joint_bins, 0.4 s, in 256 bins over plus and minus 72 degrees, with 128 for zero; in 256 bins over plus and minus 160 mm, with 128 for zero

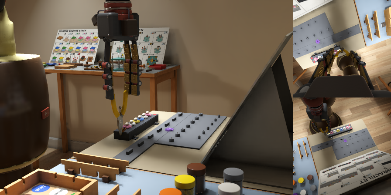R joints 28 12 36 94 0 37 10, 498 -251 136, 0 0 -100, -63 -78 0, 58. Torso joints 255. Camera 636 -1063 287, -9 97 -21, 100 9 -2

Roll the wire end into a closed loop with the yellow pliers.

128 128 128 128 128 128 128 104 128
